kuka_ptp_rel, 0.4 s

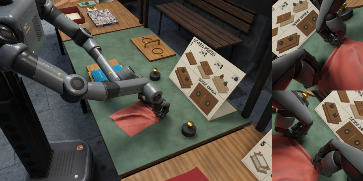R joints 50 23 -56 49 65 -46 -14, 682 -129 20, -12 -10 -99, 75 65 -16, 0, tips 16 44 121, 24 56 124, 6 56 124, -13 52 121. L joints 45 11 -69 61 13 -61 80, 623 -19 15, -6 -1 -100, -99 -13 6, 0, tips 19 -45 118, 25 -59 122, 6 -63 123, -14 -64 121. Torso joints 783. Base. Camera 510 -953 899, 5 76 -65, 100 -8 -1

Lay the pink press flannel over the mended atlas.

R: PTP_REL {A1 0.05, A2 -0.08, A3 0.02, A4 -0.21, A5 0.11, A6 0.03, A7 -0.16}
L: PTP_REL {A1 -0.25, A2 0.05, A3 0.24, A4 0.22, A5 0.48, A6 0.07, A7 -0.24}
L: SET_thumb({thumb_x -0.9, thumb_y 2.6, thumb_z 2.9})
L: SET_index({index_x 0.2, index_y 0.0, index_z 1.7})
L: SET_middle({middle_x 0.0, middle_y 1.6, middle_z 0.5})
L: SET_ring({ring_x 0.6, ring_y 4.9, ring_z 0.0})
